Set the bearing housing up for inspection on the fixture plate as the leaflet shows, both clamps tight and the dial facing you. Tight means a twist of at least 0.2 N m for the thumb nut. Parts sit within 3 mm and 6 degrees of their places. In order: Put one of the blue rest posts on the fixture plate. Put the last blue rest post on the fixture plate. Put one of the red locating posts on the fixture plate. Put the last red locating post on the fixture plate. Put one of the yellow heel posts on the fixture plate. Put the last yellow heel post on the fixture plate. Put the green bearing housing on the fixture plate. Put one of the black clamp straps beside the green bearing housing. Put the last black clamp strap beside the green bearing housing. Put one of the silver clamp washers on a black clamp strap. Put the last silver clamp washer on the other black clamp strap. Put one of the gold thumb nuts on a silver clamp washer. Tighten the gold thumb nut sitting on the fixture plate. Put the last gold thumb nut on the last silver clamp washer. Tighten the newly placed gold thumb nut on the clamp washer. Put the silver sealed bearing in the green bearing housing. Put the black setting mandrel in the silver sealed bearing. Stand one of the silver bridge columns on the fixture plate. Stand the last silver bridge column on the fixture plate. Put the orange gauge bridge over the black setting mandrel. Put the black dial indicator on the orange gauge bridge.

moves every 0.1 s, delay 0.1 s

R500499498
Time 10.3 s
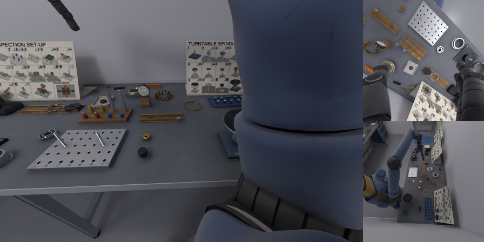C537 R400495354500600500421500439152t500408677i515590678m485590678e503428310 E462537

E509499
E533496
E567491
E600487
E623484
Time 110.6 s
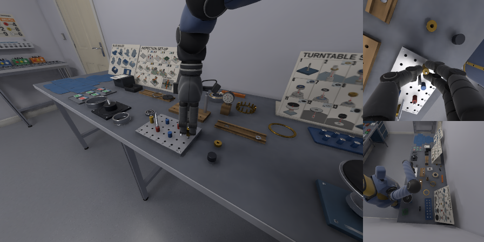C534 R506564333499600493486493401001t500487676i515512678m485510678e611449305 E497534

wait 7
R499499500
R500500500
hold
R499501499
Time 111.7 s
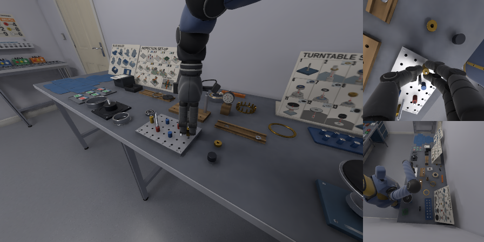C534 R506564334499600493486493401001t500487676i515512678m485510678e611449305 E497534

R499501499
R499501499
hold
R499500499
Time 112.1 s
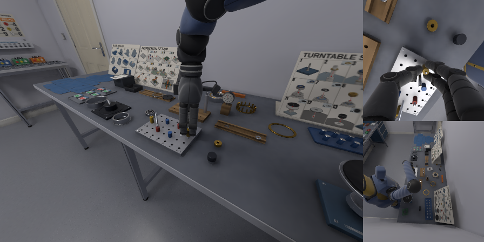C534 R506565334499600493486493401001t500487676i515512678m485510678e611449305 E497534

R500501499
hold
R499501500
hold
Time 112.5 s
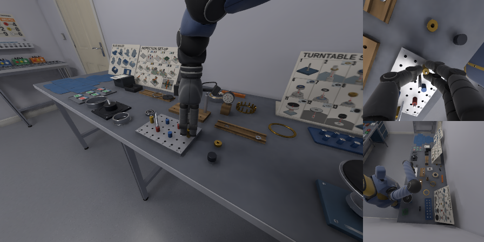C534 R506565334499600493486493401002t500487676i515512678m485510678e611449306 E497534

R499501499t500504498
hold
R499501499
R499501499e500499499
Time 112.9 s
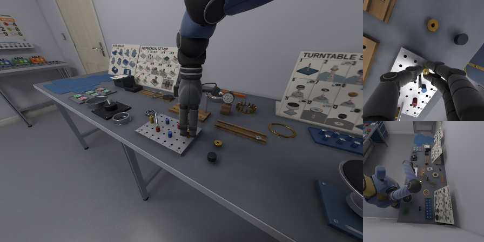C534 R506566334499600493486493401002t500487676i515512678m485510678e611450306 E497534

R499501499
R499500499
R499501499
hold
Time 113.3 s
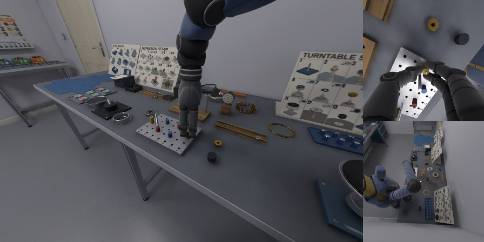C534 R506567334499600493486493401002t500487676i515512678m485510678e610449306 E497534

hold
hold
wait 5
Rt500502499i500497499m500498499
Rt500501500i500499500m500499500
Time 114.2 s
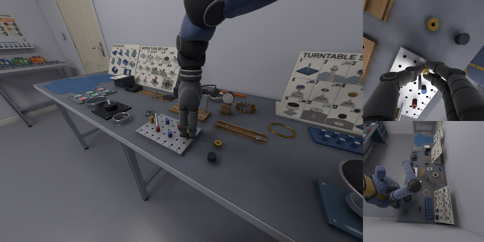C534 R506567334499600493486493401002t500487676i515512678m485510678e610449306 E497534

Rt500499500i500501500m500501500
Rt500498500i500503500m500503500
Rt500496500i500504500m500504500
Rt500493500i500507500m500510500
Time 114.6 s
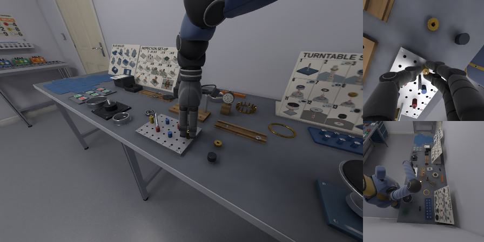C534 R506567334499600493486493401004t500485676i515513678m485511678e610449306 E497534

Rt500493500i500509500m500513500
Rm500510500
Ri500503500m500504500
Rt500499500
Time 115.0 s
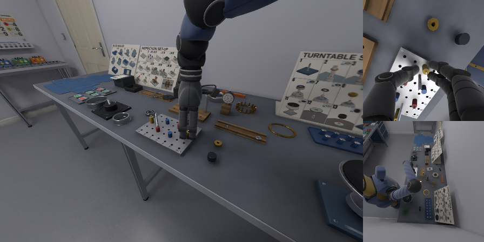C534 R506567334499600493486493401021t500478676i515522678m485522678e610449306 E497534

Ri500499500m500499500
Rm500499500
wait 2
R500490499
R500481499
R499473499
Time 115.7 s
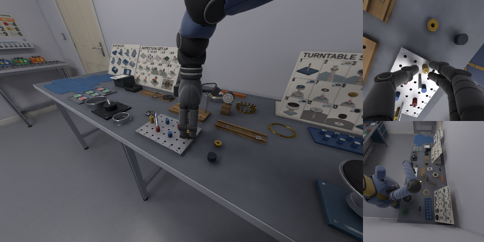C534 R506565334499600493486493401022t500477676i515522678m485522678e610449305 E497534

R499469499e501490483
R500462499500501499500
R502457499500502499500
R507456498501506500500e511498486
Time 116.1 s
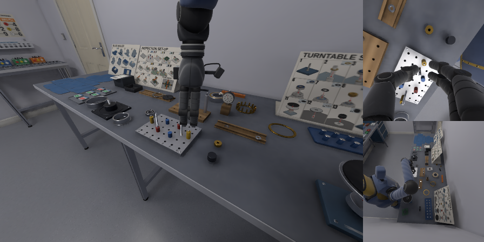C534 R506553334499600493485493401022t500477676i515522678m485522678e611445298 E497534

R512457498502509500500t500495500i500504500m500504500
R517457498502512499500t500487500i500512500m500512500
R518457496502514498500t500480500i500520500m500520500
R519458496502514498500t500475500i500525500m500525500
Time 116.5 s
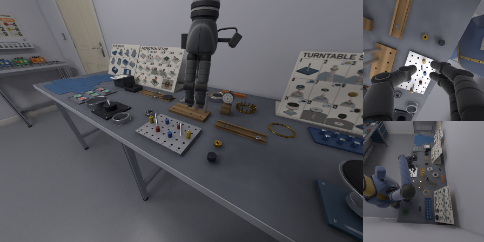C534 R511535333498600496474495404031t500472677i515526678m485526678e616443289 E497534

R520460497502514498500t500474500i500526500m500526500
R519461497501514498500t500482500e500488468
R518462496501513498500e493482459
R516464496501510498500e488479454
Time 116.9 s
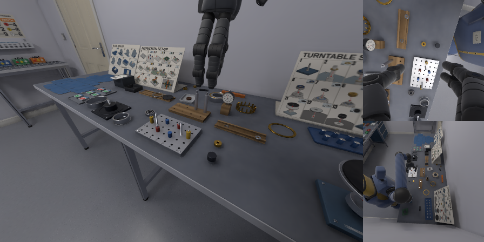C534 R520518332498600498455498411089t500443677i515555679m485555679e619439277 E497534

R514467497502508498500e489485467
R510475498e494494486
R505487499500502499500
R501496500
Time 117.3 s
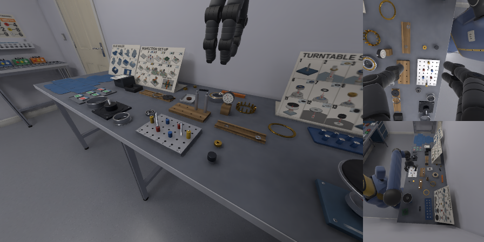C534 R526504331499600500444500417095t500440677i515558678m485558678e616433264 E497534

hold
hold
hold
hold
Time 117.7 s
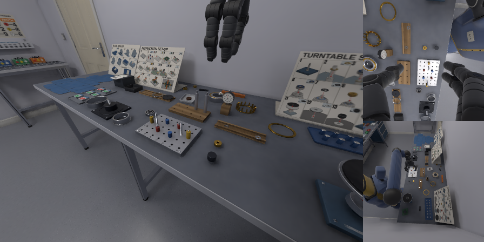C534 R527504331500600500444500417095t500440677i515558678m485558678e615433263 E497534

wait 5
B500501499
B500504493
B499509485
B498514477
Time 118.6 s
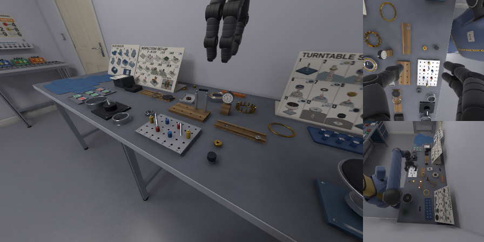C534 R527504331500600500444500417095t500440677i515558678m485558678e614433263 E497534

B498519470
B498524462
B498529454
B498533446
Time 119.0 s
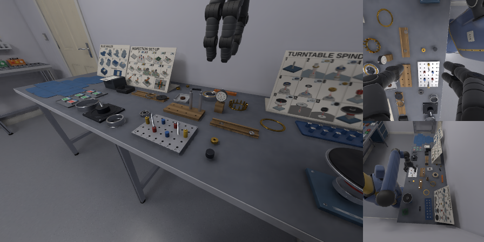C534 R526504331500600500444500417095t500440677i515558678m485558678e614433263 E497534

B498537440
B498541434
B498544430
B498547425
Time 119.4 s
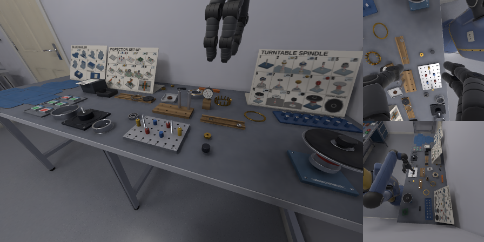C534 R526504331500600500444500417095t500440677i515558678m485558678e614433264 E497534

B497549421
B497551418
B498552416
B498553415
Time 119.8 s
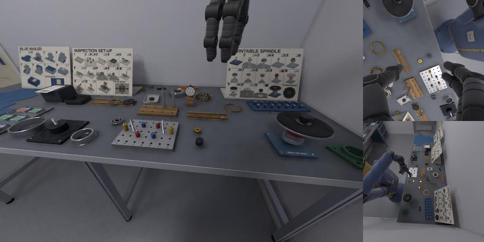C534 R526504331500600500444499417095t500440677i515558678m485558678e614433264 E497534

B498554414
B498553414
B498553415
B498551418
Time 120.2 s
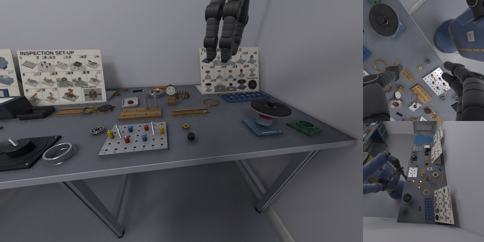C534 R526504331500600500444500417095t500440677i515558678m485558678e615433264 E497534

B498550421
B498547424
B498545428
B498541434
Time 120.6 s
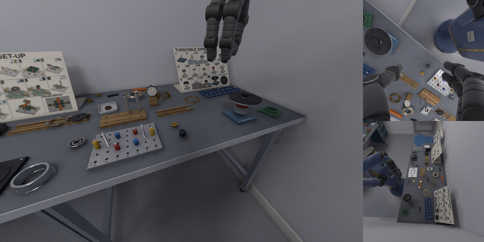C534 R527504332500600500444500417095t500440677i515558678m485558678e615433264 E497534

B498537440
B498534446
B498530453
B498525460
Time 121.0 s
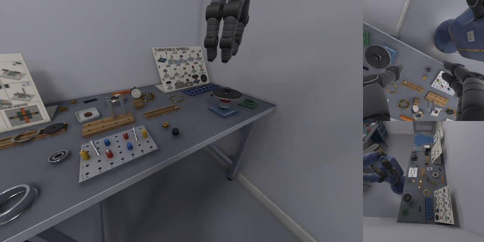C534 R527504331500600500444500417095t500440677i515558678m485558678e615433264 E497534

B498520468
B499515476
B499509484
hold
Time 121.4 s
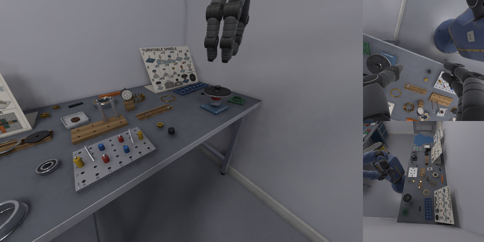C534 R527504331500600500444500417095t500440677i515558678m485558678e615433264 E497534

hold
hold
hold
hold
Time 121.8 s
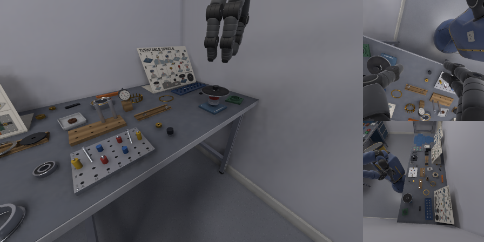C534 R527504331500600500444500417095t500440677i515558678m485558678e615433263 E497534

hold
hold
hold
hold
R504502505500497500500t500499500i500502500m500502500
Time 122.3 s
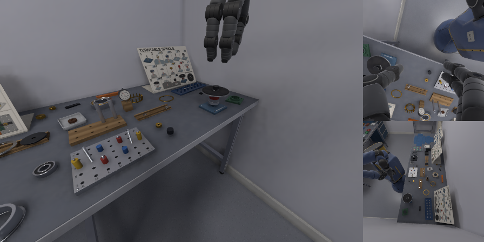C534 R527504331500600500444500417095t500440677i515558678m485558678e615433263 E497534

R509505512500494500500t500495500i500506500m500505500
R514507520500491500500i500505500
R517509523500488500500e503502501
R519510525501485500500
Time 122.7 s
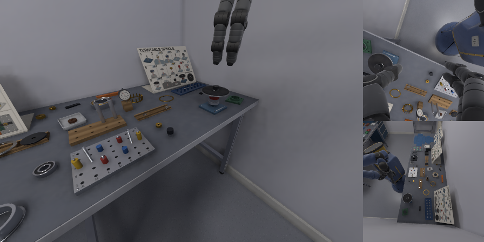C534 R530506336500600499451499413103t500437677i515562678m485562678e616434265 E497534

R520510526501484500500
R520511527501483500500e504503507
R519511527501483499500
R517508525501483499500
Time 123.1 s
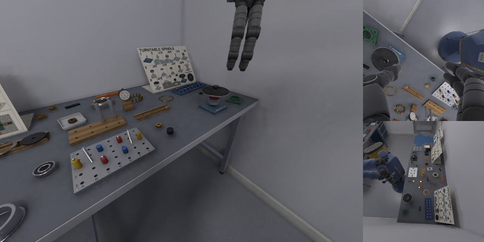C534 R540512349499600499475499403105t500435677i515563678m485563678e617435267 E497534

R517507524501483500500
R517507523501483500500
R517508522501483499500
R516507521501483499500
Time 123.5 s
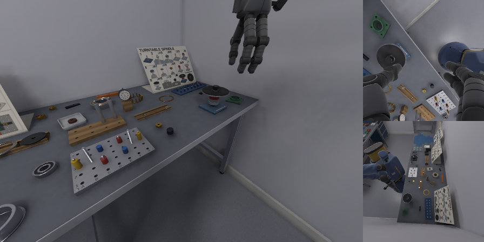C534 R548516360499600499500499400105t500435677i515563678m485563678e617436270 E497534

R516507521501483500500e499502505
R516507522501483500500
R516507521501483499500
R516508522501483499500
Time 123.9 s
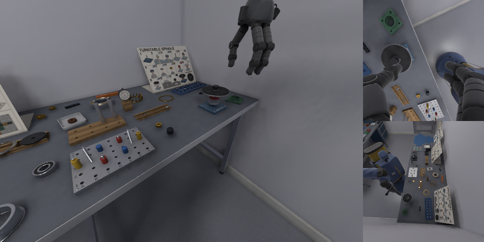C534 R556519369499600499526499403105t500435677i515563678m485563678e615436273 E497534

R516509522501483500500
R517509523501483500500
R517507524501483500500
R515507525501483499500
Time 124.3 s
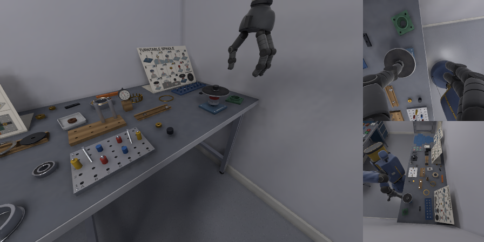C534 R562523378499600499546499411105t500435677i515563678m485563678e614437277 E497534

R514508527501483499500e499507521
R515509530501483500500e503512526
R516509533501483500500e503515529
R516509536501484499500e499516532
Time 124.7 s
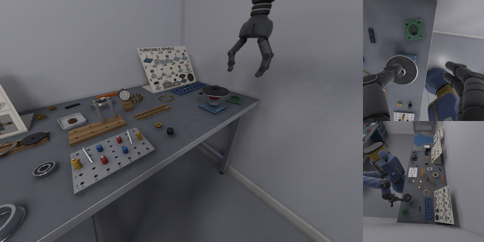C534 R570528392499600499570500428105t500435677i515563678m485563678e613439285 E497534

R514509539501485499500e496516535
R515510539501491499500e495517535
R515512538
R512520533501500500500e499520531
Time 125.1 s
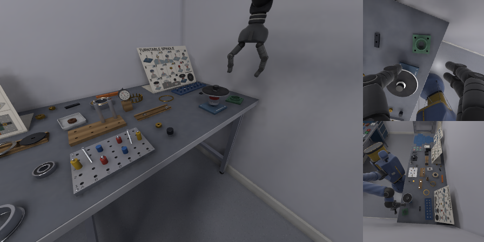C534 R577532408500600499581500442105t500435677i515563678m485563678e611445299 E497534

R508527527
R505534516
R502535507
R500532501
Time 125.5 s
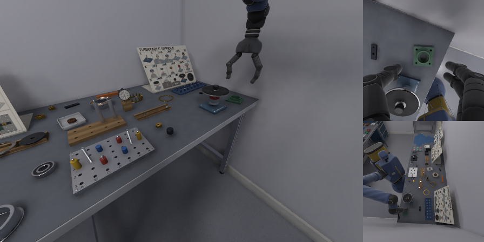C534 R581545418500600499581500442105t500435677i515563678m485563678e612453309 E497534

R500529500
R499523500
R499519499
R500513499
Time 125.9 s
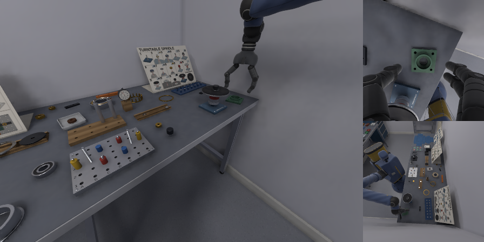C534 R581557418500600500581500441105t500435677i515563678m485563678e618459313 E497534

R500508499
hold
R499500499
hold
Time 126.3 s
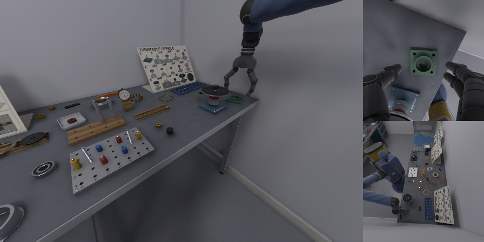C534 R581561419500600500581500441105t500435677i515563678m485563678e620461314 E497534

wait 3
R500498498
hold
hold
R499498499
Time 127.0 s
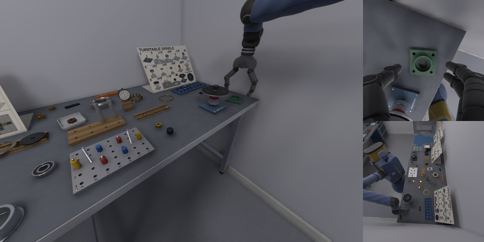C534 R582561418500600500581500441105t500435677i515563678m485563678e620461313 E497534

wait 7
R499499499t500504500
R499501499t500508500i500497500m500497500
R499503499500500499500t500503500i500500499m500500499
R498504499t500504500i500498500m500498500
R498504499t500505500i500496500m500496500
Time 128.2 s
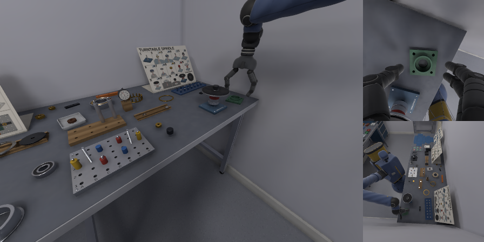C534 R582561418500600500581500441099t500440677i515562678m485562678e620461314 E497534

R499504499t500506500
R500504499t500496500i500499500m500499500
R499505499i500501500m500502500
R499505498m500502500
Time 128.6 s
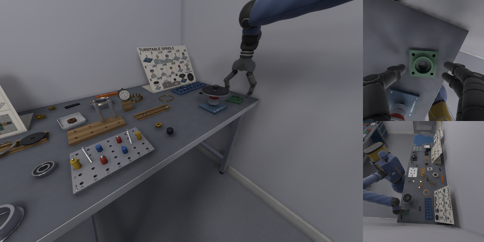C534 R581564418501600500581499441091t500445677i515558678m485558678e621462314 E497534

R499504498
R499503499i500501500
R499504500
R499504499
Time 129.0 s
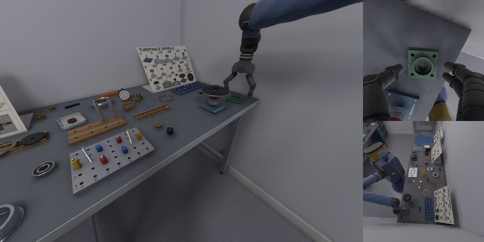C534 R581566418501600500581500441098t500439677i515559678m485560678e622464315 E497534

R499504499
R499504499
R500504499
R500504499
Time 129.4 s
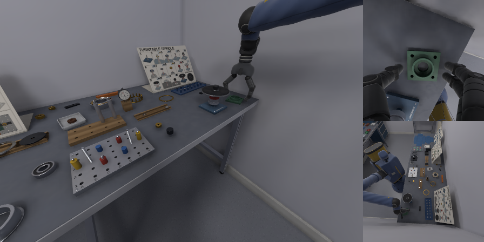C534 R581569418501600500581500441099t500439677i515560678m485560678e623465316 E497534

R499503499
R499502499
R499501499e504507505
R499501499e506510506
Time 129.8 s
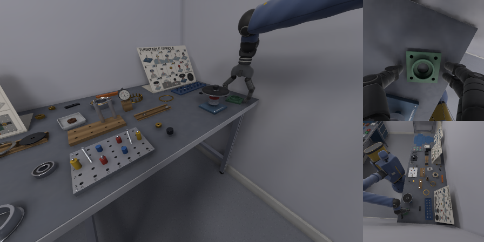C534 R581571418501600500581500441099t500439677i515560678m485560678e623466316 E497534

R500501499e507511507
R499500499
R499500499
R498500499
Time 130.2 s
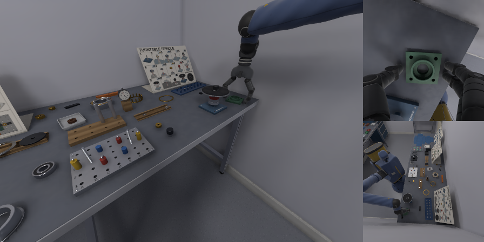C534 R582572418500600500581500441099t500439677i515560678m485560678e626469317 E497534

R499500499
R499500499
R500501499
R499498499
